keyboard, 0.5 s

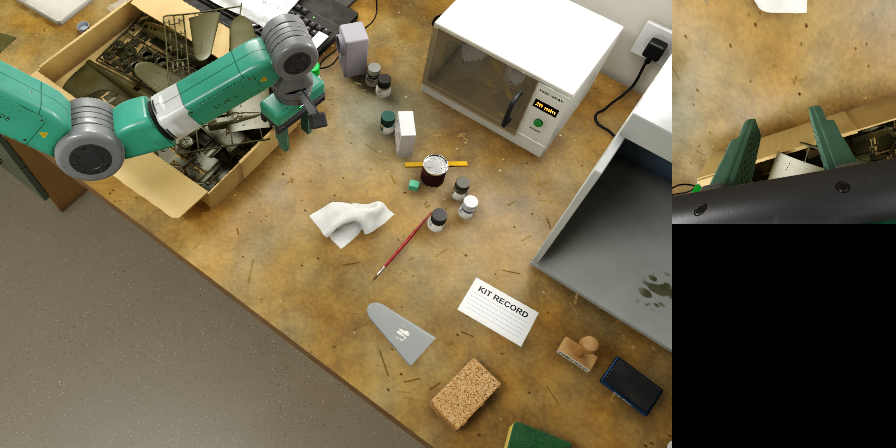R -63 916 691, -1 100 0, -70 0 -71, 47. Camera 1048, 1 88 48, 100 -1 0

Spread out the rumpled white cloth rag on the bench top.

> d38 f42 s93 e6 x14
